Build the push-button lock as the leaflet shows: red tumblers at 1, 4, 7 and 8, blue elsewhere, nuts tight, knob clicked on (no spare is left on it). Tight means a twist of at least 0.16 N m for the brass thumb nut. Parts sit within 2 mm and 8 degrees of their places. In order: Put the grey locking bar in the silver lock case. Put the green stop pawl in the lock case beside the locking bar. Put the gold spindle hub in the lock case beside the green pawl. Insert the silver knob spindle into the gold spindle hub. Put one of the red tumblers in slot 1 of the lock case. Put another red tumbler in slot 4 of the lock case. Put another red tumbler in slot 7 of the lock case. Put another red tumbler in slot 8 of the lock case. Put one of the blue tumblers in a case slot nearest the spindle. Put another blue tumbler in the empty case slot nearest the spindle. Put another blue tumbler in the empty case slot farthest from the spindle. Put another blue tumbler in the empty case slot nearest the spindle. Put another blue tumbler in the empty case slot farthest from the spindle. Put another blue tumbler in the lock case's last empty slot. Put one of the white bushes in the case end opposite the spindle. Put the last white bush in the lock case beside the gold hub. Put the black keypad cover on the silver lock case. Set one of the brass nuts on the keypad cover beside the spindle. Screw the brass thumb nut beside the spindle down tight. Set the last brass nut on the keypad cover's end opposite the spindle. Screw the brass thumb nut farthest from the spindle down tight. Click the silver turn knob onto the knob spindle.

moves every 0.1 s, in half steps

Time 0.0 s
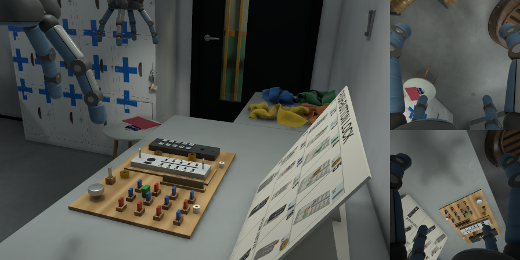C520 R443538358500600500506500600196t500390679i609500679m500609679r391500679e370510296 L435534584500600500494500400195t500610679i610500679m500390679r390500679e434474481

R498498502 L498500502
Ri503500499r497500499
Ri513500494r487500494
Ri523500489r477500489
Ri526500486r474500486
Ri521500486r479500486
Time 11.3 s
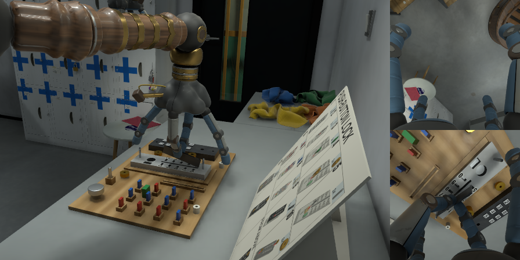C520 R494587441495600502532500595000t500490679i620500675m500510679r379500675e426510363 L435534584500600500494500400195t500610679i610500679m500390679r390500679e434474481

Ri508500496r493500496e504496509
Ri507500496m500496498r494500496
Rt500502499i505500497r495500497
Ri504500497r495500497
Ri503500498
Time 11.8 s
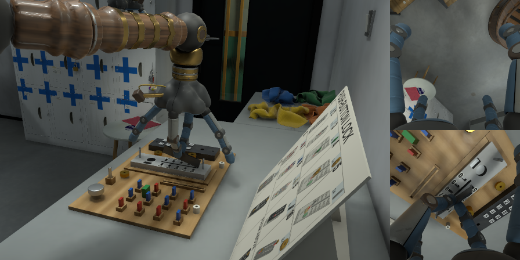C520 R494587441495600502532500595001t500490679i630500669m500510679r370500669e426509363 L435534584500600500494500400195t500610679i610500679m500390679r390500679e434474481

R498502500i503500498m500496498r497500498
R496508499
R494510499r498500499
R494510499i501500499
R494510501
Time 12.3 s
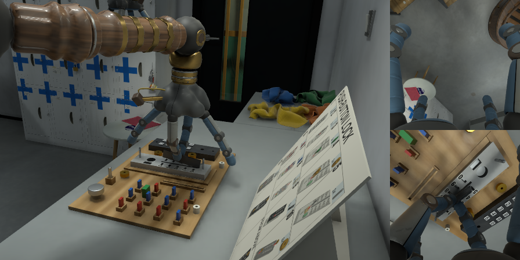C520 R493590441495600502532500595001t500490679i633500668m500511679r366500667e426511363 L435534584500600500494500400195t500610679i610500679m500390679r390500679e434474481

R494508501
R494504501
R496500499
hold
hold
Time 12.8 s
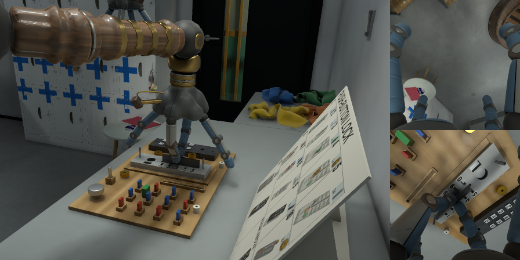C520 R493591441495600502532500595001t500490679i633500667m500511679r366500667e426512363 L435534584500600500494500400195t500610679i610500679m500390679r390500679e434474481

R498500500
R498502500
R494500501
R494498501
R494500501
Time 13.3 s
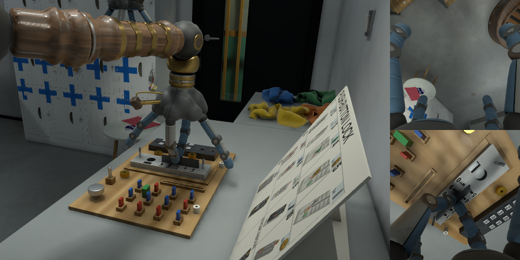C520 R492592441495600502532500595001t500490679i633500667m500511679r366500667e426512363 L435534584500600500494500400195t500610679i610500679m500390679r390500679e434474481

hold
R496502499
R498504498
R498504498
R498502500
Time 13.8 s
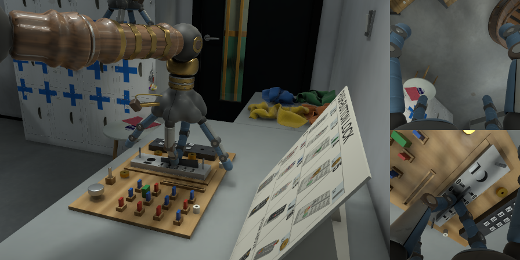C520 R492593441495600502532500595001t500490679i633500667m501510679r366500667e426513363 L435534584500600500494500400195t500610679i610500679m500390679r390500679e434474481

hold
R498500500
hold
hold
R498496498
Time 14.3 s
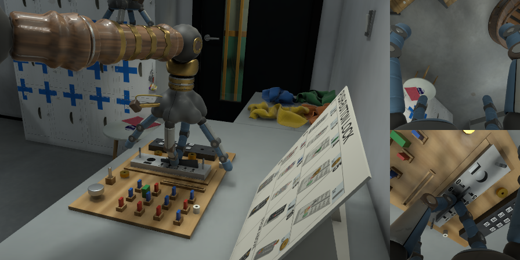C520 R492593441495600502532500595001t500490679i633500667m501510679r366500667e426513363 L435534584500600500494500400195t500610679i610500679m500390679r390500679e434474481

R498492500
R498490500
R496492499
hold
hold
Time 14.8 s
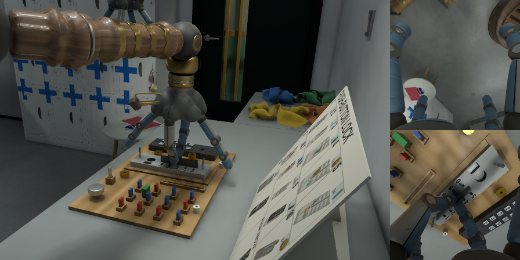C520 R492592441495600502532500595001t500490679i633500667m500510679r366500667e426513362 L435534584500600500494500400195t500610679i610500679m500390679r390500679e434474481

hold
R498502500
R500508500
hold
hold
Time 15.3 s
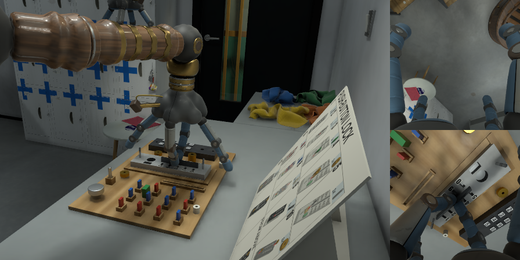C520 R492593441495600502532500595001t500490679i633500667m500510679r366500667e426513363 L435534584500600500494500400195t500610679i610500679m500390679r390500679e434474481

hold
R496498499t500501499m499498499
Rt500501500m500499500
Rt500499500m500501500
Rt500498500m500502500
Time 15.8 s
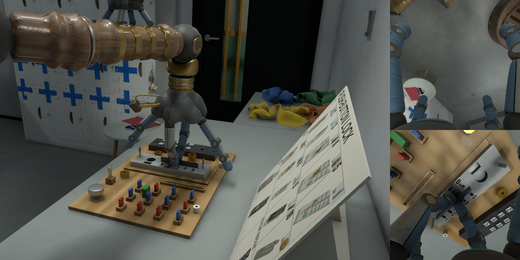C520 R492593441495600502532500595003t500489679i633500667m500511679r366500667e426513363 L435534584500600500494500400195t500610679i610500679m500390679r390500679e434474481

Rt500497500m500503500
Rt500495500i503500498m500505500r497500498
Rt500491500i508500495m500510500r493500494
Rt500490500i509500493m500510500r491500493
Rt500493500i507500494r492500493
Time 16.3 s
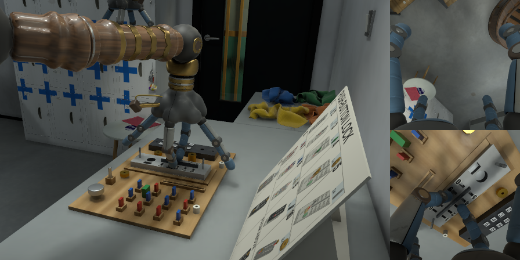C520 R492593442495600502532500595023t500478679i641500662m500521679r359500662e426513363 L435534584500600500494500400195t500610679i610500679m500390679r390500679e434474481

Ri504500497r494500495
hold
hold
R497492495i503500497r499500499e504488503
R496478491e504484499
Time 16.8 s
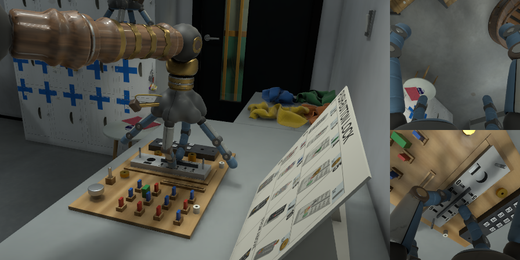C520 R492592441495600502532500595027t500477679i645500658m500523679r355500658e426512362 L435534584500600500494500400195t500610679i610500679m500390679r390500679e434474481

R487474473
R470484444498498498500
R460492421499498496500
R456498410499500496500e461500413
R456500410498500498500
